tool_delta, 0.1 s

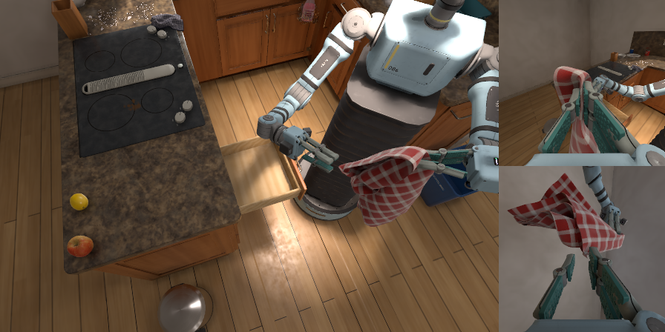R 213 666 339, 69 -26 -68, 1 -93 36, 24. L 366 519 267, -92 26 28, 31 7 95, 3. Camera 1970, 0 90 44, 100 0 0

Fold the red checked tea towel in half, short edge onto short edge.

R501500503 L500500500500500500497
